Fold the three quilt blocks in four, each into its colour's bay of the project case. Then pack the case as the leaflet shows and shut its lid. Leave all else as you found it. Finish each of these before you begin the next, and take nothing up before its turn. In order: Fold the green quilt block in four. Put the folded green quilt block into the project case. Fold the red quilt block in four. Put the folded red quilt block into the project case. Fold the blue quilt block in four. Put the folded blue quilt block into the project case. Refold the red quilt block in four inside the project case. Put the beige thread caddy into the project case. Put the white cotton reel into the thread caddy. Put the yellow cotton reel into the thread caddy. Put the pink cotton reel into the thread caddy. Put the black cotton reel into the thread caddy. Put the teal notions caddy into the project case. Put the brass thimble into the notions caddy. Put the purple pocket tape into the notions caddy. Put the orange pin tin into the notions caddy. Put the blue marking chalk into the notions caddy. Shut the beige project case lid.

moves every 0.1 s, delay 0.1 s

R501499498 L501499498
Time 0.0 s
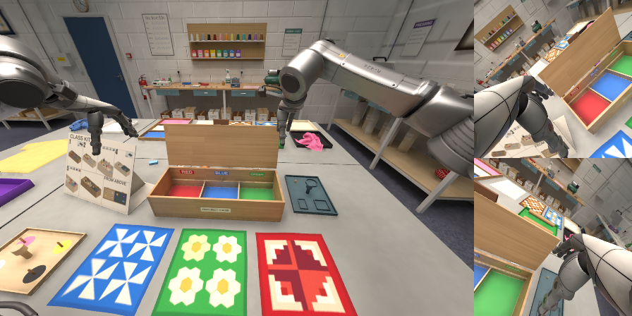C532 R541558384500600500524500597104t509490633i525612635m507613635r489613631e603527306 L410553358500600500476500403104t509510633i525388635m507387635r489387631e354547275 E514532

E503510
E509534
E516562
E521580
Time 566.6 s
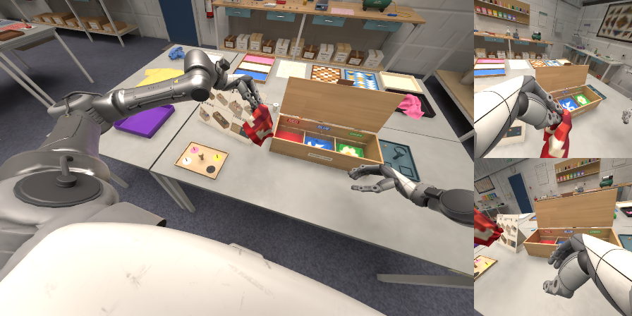C554 R607626317432571518526500597035t514525634i525577636m506576636r488577631e654528226 L520588375561571465451500413000t517458635i529449635m507445636r489449631e395571336 E520554

Lt503473489
Lt503473489
Re501506498 Lt503473489
Re502509494 Lt503473489
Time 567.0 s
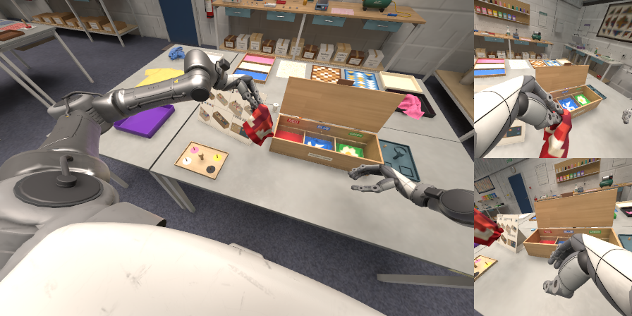C554 R607626317432571518526500597035t514525634i525577636m506576636r488577631e654528226 L520588375561571465451500413000t517458635i529449635m507445636r489449631e395571336 E520554

Lt503473489
Re501507497 Lt503473489
Lt503473489
Lt503473489
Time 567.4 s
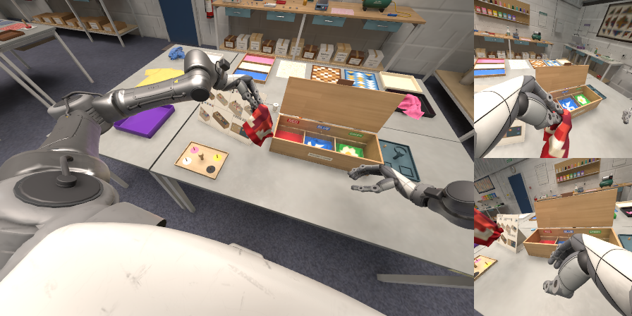C554 R607626317432571518526500597035t514525634i525577636m506576636r488577631e655530223 L520588375561571465451500413000t517458635i529449635m507445636r489449631e395571337 E520554

Lt503473489
Lt503473489
Lt503473489
Lt503473489
Lt503473489
R496499502501501501500 L500499499500497500500t503473489
R492499506502503502500 L500499499500494500500t503473489
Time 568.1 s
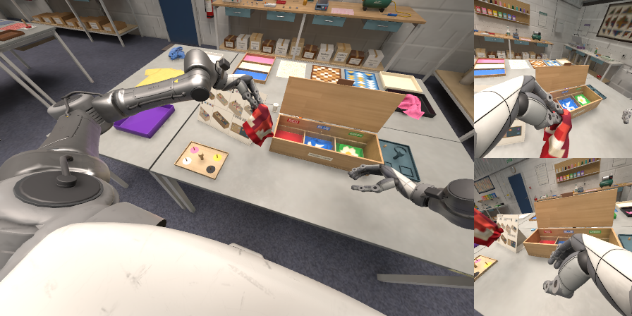C554 R607626317432571518526500597035t514525634i525577636m506576636r488577631e655531223 L520588375562571465451500413000t517458635i529449635m507445636r489449631e395571336 E520554

R488499509503505503500 L501500499500492500500t503473489
R485499512504506504500 L502500499500489500500t503473489
R483499514504506504500 L503500500500488500500t503473489
R483498514504506504500 L503499500500488500500t503473489
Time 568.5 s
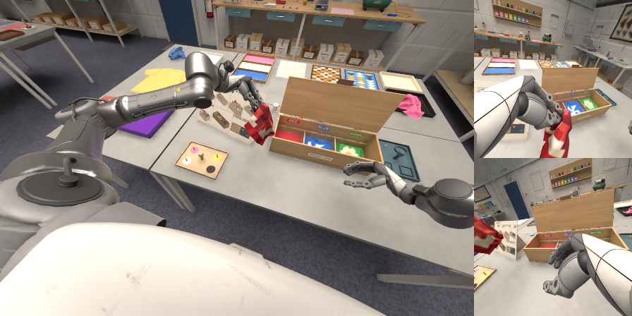C554 R602626322430566527533497594035t514525634i525577636m506576636r488577631e655533227 L521589376566571474464499407000t517459635i529449635m507445636r489449631e396575336 E520554

R482498513504506505500 L503499500500487500500t503473489
R482499513505507505500 L503499499501487499500t503473489
R483500513505507505500 L503499499501487499500t503473489
R482499514504506505500 L503499499500488500500t503473489
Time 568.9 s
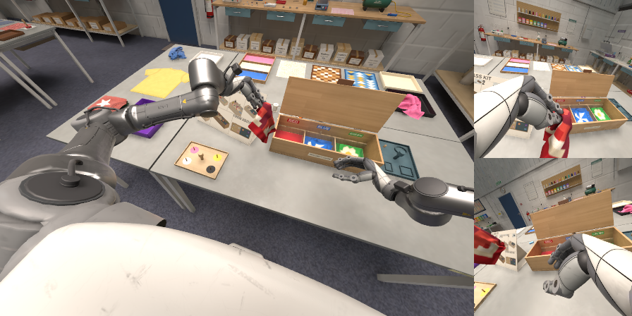C554 R595625329428559537542494590035t514525634i525577636m506576636r488577631e654537234 L523588377570570487482500402000t517459635i529449635m507446636r489449631e400582336 E520554

R482499515504506504500 L504499499500488500500t503473489
R482500515505507504500 L504499500500488500500t503473489
R482500515505507504500 L503500499500488500500t503473489
R482499515505507503500 L503500499500487500500t503473489
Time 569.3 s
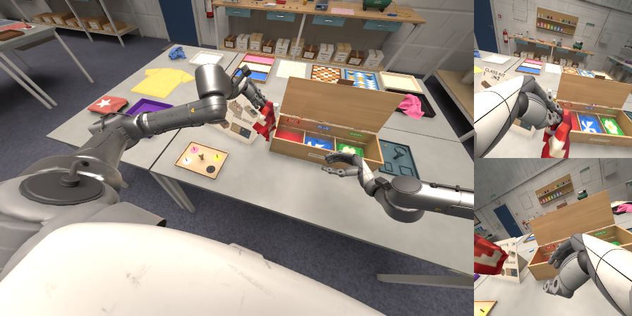C554 R587625336429552548551492586035t514525634i525577636m506576636r488577631e653543241 L525588377571570500500500400000t517459635i529449635m507446636r489449631e407588337 E520554

R482499515506507502500 L504499499500487500500t503473489
R481500514507507502500 L504499499500488501500t503473489e521505507
R481501514507507502500 L504500500500488501500t503473489e521504507
R481500515507507502500 L504499500501488500500t503473489e523506505
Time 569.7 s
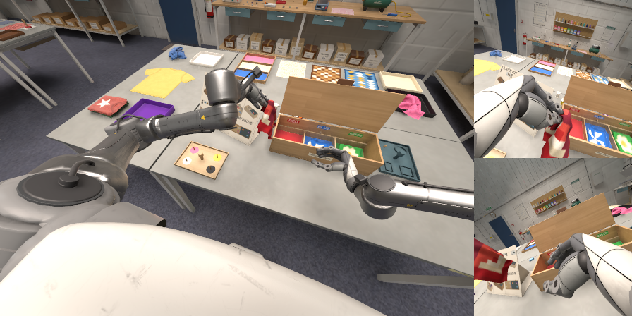C554 R580625343433545559560486579035t514525634i525577636m506576636r488577631e651552250 L526588378570571513519499402000t517459635i529449635m507446636r489449631e415592338 E520554

R481500515507507501500 L504499499501488500500t503473489e524506505
R481500515507507501500 L504499499500487500500t503473489e525504505
R481500515507507502500 L504500499500487500500t503473489
R480500516507507502500 L504499500500488500500t503473489
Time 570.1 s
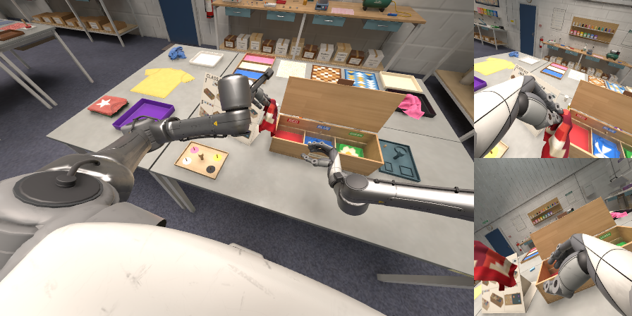C554 R572625350438537569568480571035t514525634i525577636m506576636r488577631e646562259 L528588379566570526537500407000t517459635i529449635m507446636r489449631e424594340 E520554

R480501516507507502500 L504500500500488501500t503473489
R481501516507507501500 L504499500500488501500t503473489
R483501513505506501500 L504499500500489500500t503473489
R486499509504505501500 L503500499500492500500t503473489
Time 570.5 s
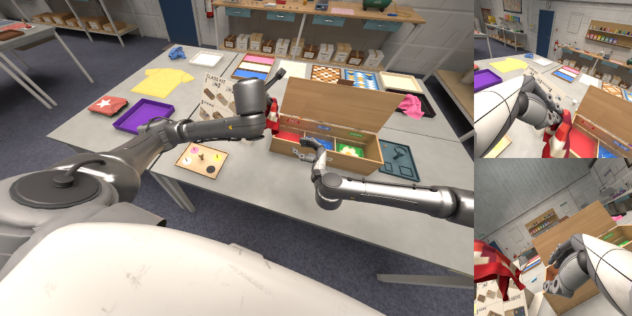C554 R565626358445528578575475562035t514525634i525577636m506576636r488577631e639574267 L529588380560570537552500415000t517459635i529449635m507446636r489449631e435596342 E520554

R492499504503503501500 L501499499500495500500t503473489
Lt503473489
L500499499t503473489
Lt503473489
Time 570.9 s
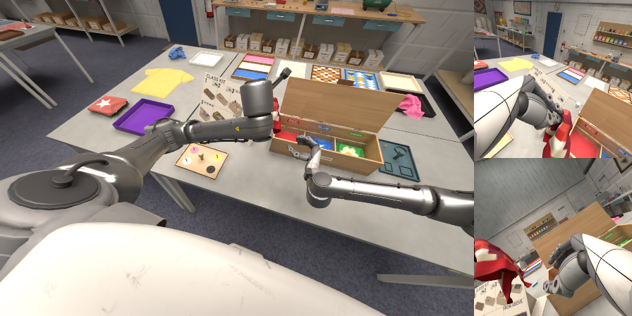C554 R562626360447525581577474558035t514525634i525577636m506576636r488577631e635579270 L530588380558570541558500418000t517459635i529449635m507446636r489449631e440597342 E520554

Lt503473489
R499499500 Lt503473489
Lt503473489
R500499500 Lt503473489
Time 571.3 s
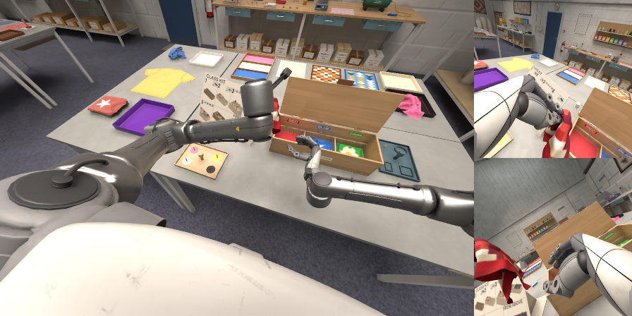C554 R562626360447525581577474558035t514525634i525577636m506576636r488577631e635579270 L530589380558570541558500418000t517459635i529449635m507446636r489449631e440597342 E520554

Lt503473489
Lt503473489
Lt503473489
Lt503473489
Lt503473489
R498499500t500498500i500501500m500502500r500501500 Lt503473489
R493500503501502499500i500502500r500502500e492503510 Lt503473489
